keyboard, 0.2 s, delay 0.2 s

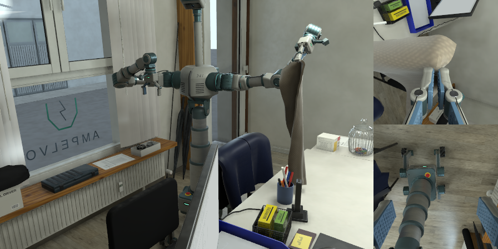R -224 365 1955, 0 100 0, -87 0 49, 96. L 515 148 1541, -50 56 -66, -48 -81 -33, 4. Base. Camera 1539, -1 27 96, 100 4 0

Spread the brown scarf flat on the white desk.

L> z3
